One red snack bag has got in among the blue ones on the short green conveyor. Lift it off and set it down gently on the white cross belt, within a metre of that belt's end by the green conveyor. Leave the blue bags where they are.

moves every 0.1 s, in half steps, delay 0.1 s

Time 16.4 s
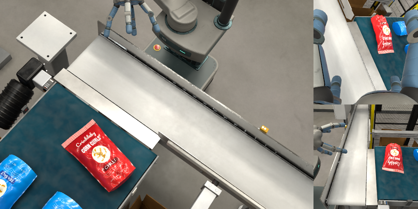C567 R506805448514550414402517494161t500407658i593500658m500593658r407500658e540779551

hold
R498504484501506497500
R493508460500518494500
R490516431499530487500
R487520411500538483500
R484522399502544482500
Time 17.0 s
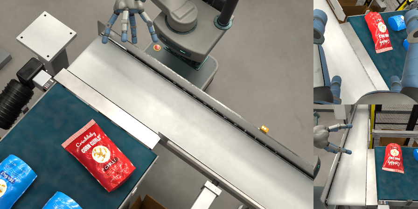C567 R504808438504549413403524509161t500407658i593500658m500593658r407500658e540779551

R483524395502548482500
R485524394499548481500
R483524395499550481500
R483526395499550481500
R485528394499550481500
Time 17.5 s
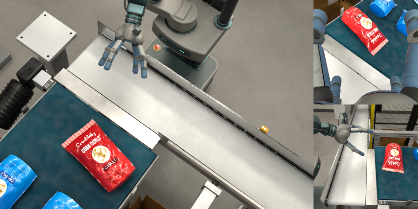C567 R498815408476552418424542550161t500407657i593500658m500593658r407500658e528779532

R486532396500548483500
R487536395501544485500e505526357
R486540396501542485500
R484544399499542485500
R484546399499542485500
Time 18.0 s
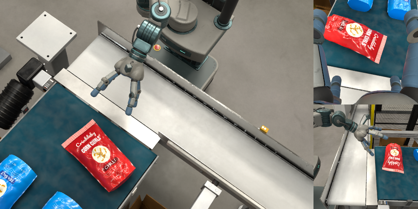C567 R494823385457558431452550572161t500407657i593500658m500593658r407500658e528783503

R485546401501542485500
R487540415499536487500
R490532435499528492500
R494518464499518496500
R498506484
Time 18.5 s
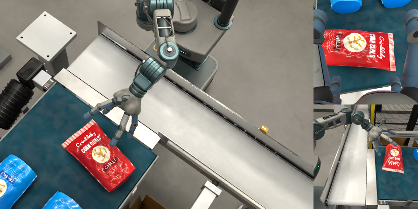C567 R490834364445564446482554583161t500407657i593500658m500593658r407500658e531794468

hold
hold
hold
R503526492501500497500t500505500i495500500m500495500r505500500
R506552483t500511500i489500500m500489500r511500500
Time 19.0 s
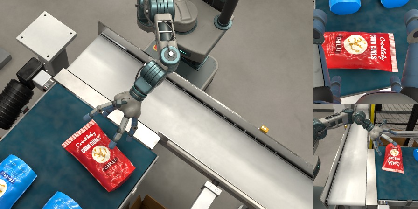C567 R490834363444564447484554583161t500407657i593500658m500593658r407500658e532796464

R507572474503500497500t500512500i488500500m500488500r512500500
R507576474503498497500t500501501i497500501m500497501r503500501
R502568478503498497500t500505501i492500502m500492502r508500502
R495558482t500504499i497500499m500497499r503500499
R492550484t500508499i496500499m500496499r504500499
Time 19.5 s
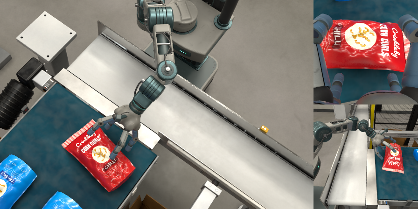C567 R491852357447567449485552584145t500417659i582500659m500582659r418500659e532802459

R491544487t500498499i500500499m500500499r500500499e494526485
R491530493t500504501i491500501m500491501r509500501
R497516497t500510500i491500500m500491500r509500500
R500510500i490500499m500490499r510500499
R499510498t500509499i492500499m500491499r508500499
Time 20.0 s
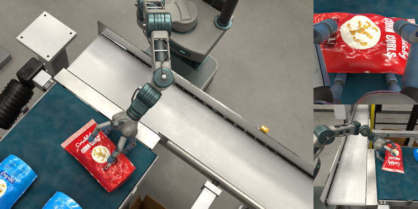C567 R489860355447567449485552584126t500428658i572500659m500573658r428500658e531806456

R499510498t500511499i490500499m500490499r510500499
R497510499498500501500t500512500i489500500m500488500r511500500
R494510496497500503500t500512500i488500500m500488500r512500500
R493510494497500503500t500512500i488500500m500488500r512500500
R493510492497500503500t500512500i488500500m500488500r512500500
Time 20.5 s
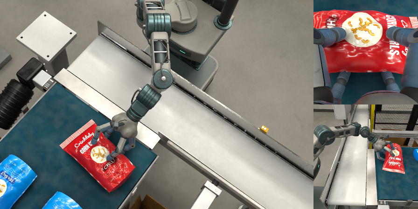C567 R488862354446566448484553583096t500443657i558500658m500558657r442500658e531807456

R492508495t500512500i488500500m500488500r512500500
R492508495497500503500t500512500i488500500m500488500r512500500
R491506493t500512500i488500500m500488500r512500500
R491504493t500499500i487500500m500488500r512500500
R492504495i488500500m500488500r512500500
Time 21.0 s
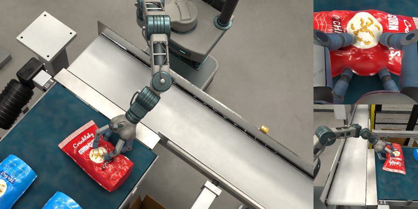C567 R487863352445564446483555582069t500456658i545500658m500545658r455500658e531809455

R494504496t500506498i494500498m500495498r506500498
Rt500514497i491500496m500492497r508500497
Rt500517497i488500495m500490496r511500496
hold
Ri488500496r510500497
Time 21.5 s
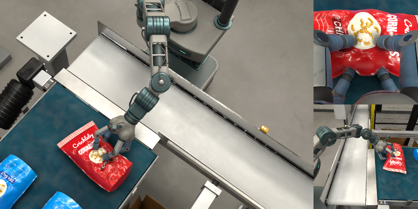C567 R486864352445564446483555582057t500460657i538500657m500537656r463500657e530809454

Rt500508498i489500497m500492498r509500497
R501494502t500508498m500492498
R503472507r508500498
R507446512500502500500t500508498i492500498r508500498
R514426518i492500498m500493498
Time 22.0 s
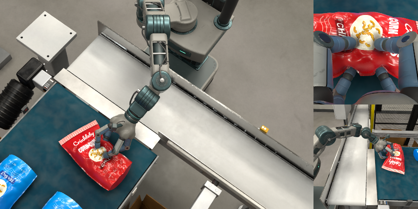C567 R486860353445564446483554582051t500464656i533500656m500533656r466500656e530808455

R522420528500500500500i492500498m500493498r508500498
R533428545500498500500t500507499m500492498
R542442563500496500500
R551460577502494499500t500507498i492500498r508500498
R557474585504494499500t500508498m500493498r508500498
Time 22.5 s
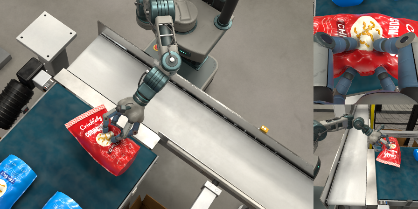C567 R495843364446563445481555582046t500466657i531500656m500531655r468500656e533798465

R558480589503494497500i492500498m500493498
R555484582503494497500m500493498
R542488565t500507498i492500497m500492498r508500497
R530494544504498499500i492500497e507492540
R515498522r509500497
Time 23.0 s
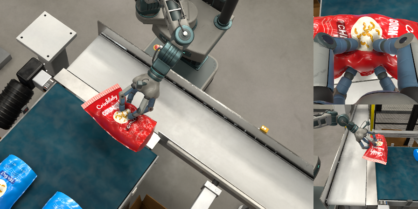C567 R508838383449565443478554581043t500468656i530500656m500530655r469500656e536789486

Rr508500498
R501502497500500500500i493500498m500494498r507500498
Rm500495499r506500499
Rt500505499i494500499m500496499r505500499
Ri495500498m500497499r504500499
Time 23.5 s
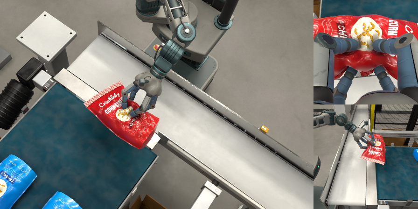C567 R510838385450566444478553582042t500469656i530500656m500529656r470500656e536789488

Ri495500499
Rt500504499i496500499m500498500r503500499
Rt500503499i498500499m500499500r501500500
Ri498500499m500500501
Rt500502499i499500499r501500500
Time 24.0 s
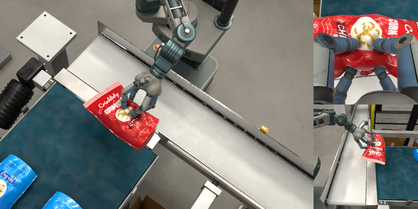C567 R510838385450566444478553582045t500467657i532500657m500531657r468500657e536789488

Rm500499500r501500500
hold
Rt500505499i495500499m500497499r504500499
Rt500506499i493500498m500495498r506500498
Rm500494498
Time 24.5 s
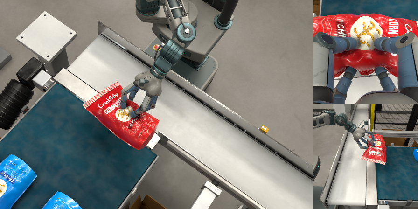C567 R510838385450566444478553582048t500466658i533500657m500533657r467500658e536789488

Ri495500498m500496498r505500498
Rt500504499i496500499m500497499r503500499
R505500507t500503499i498500500m500499500r502500500
R517500528503498497500r501500500
R532502550506498493500t500502499i498500500m500499500r501500500
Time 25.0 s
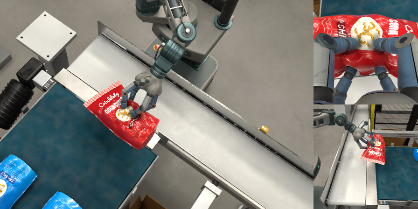C567 R510838386450566444478553582047t500467658i533500658m500533657r467500657e536788488

R547504572510496492500i498500499m500499500
R556508583513496491500r501500499
R561512590515494490500i498500499m500499500
R557518587515494488500
R550530575513496489500t500504499i496500499m500497499r504500499
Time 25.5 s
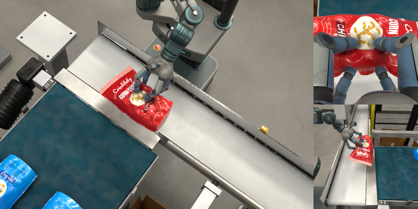C567 R524841406458574448478547585049t500466658i534500658m500534658r465500657e537784502

R539544558513498491500t500505499i495500499m500496499r505500499e486488525
R528560539512500491500r506500499e487492505
R517566521512500491500r505500499
R508562514510500494500t500504499i497500499m500497499r503500499
R505552509507500495500m500498499
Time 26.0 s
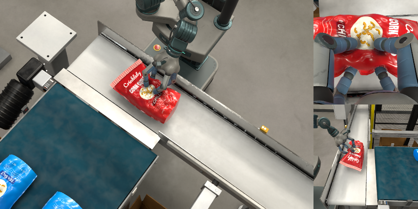C567 R532854417465582455481541589048t500466658i533500658m500533658r467500657e535781509

R503542503505500496500t500503499i498500499r502500499
R501534504m500499499
R501530502501500497500m500499500r502500500
R501526502501500497500r502500500
R500516500
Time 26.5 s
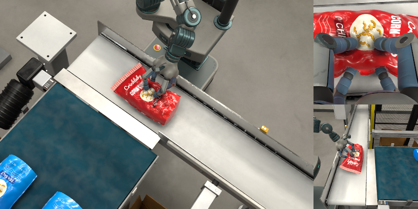C567 R533864418467584458482538591049t500466658i533500657m500534658r466500658e536782507

hold
Ri498500500
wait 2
R497500499t500501499i499500499m500499499r501500499
R500498500t500500499i500500499
R501494504t500488500i512500500m500511500r489500500
R504490505t500494500i505500500m500504500r496500500
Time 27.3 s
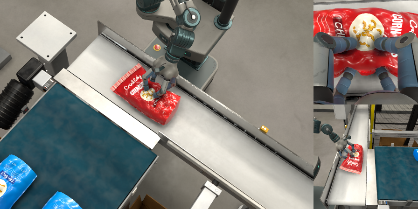C567 R533865419467584458482538591052t500464658i535500657m500536658r464500658e536782507

R504486505t500487500i515500500m500513500r487500500
R504484505t500492500i508500500m500504500r494500500
R506480504t500483499i514500500m500513500r486500499
R507476506t500495500i502500500m500502500r497500500
R503466503t500490500i512500500m500513500r488500500
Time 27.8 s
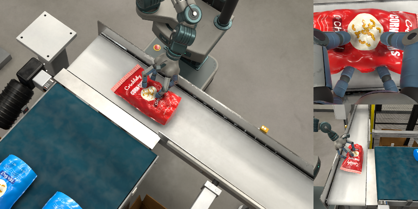C567 R534861420467585458482538591079t500449658i549500658m500547658r452500658e535782509

R498454501499500503500t500500501i504500500m500505500r496500500
R493434492496500506500t500488500i516500500m500516500r485500500
R491414487490500508500t500499500i503500500m500504500r497500500
R486400480487500509500t500488500i513500500m500514500r487500500
R483394479485500512500t500495500i504500500m500504500r496500500
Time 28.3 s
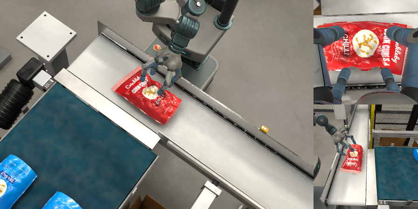C567 R534847419465582455480541589105t500438658i562500658m500561658r439500658e533780510

R482400477485502512500t500485499i515500499m500515499r485500499
R482410477485502512500t500491500i507500500m500506500r493500500
R486432482487502511500t500487499i515500499m500515499r485500499
R492456490t500490500i513500500m500513500r487500500
R496478495496500506500t500492500
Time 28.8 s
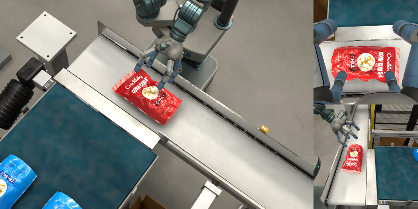C567 R529821414458572445476550583136t500421658i576500658m500576658r424500658e533780506

hold
hold
R500500500500502500500
hold
hold
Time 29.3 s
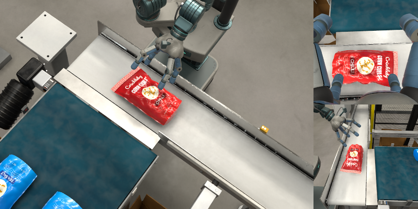C567 R529819413456571444475550583151t500415658i585500658m500585658r415500658e534780505

hold
hold
hold
hold
hold
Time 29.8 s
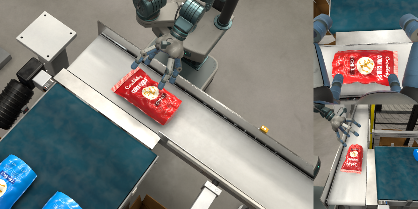C567 R529819413456571444476550583151t500415658i585500658m500585658r415500658e534780505

hold
hold
hold
hold
hold
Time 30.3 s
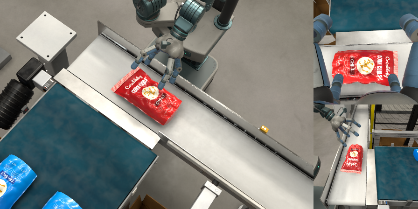C567 R529819413456571444476550583151t500415658i585500658m500585658r415500658e534780505

done
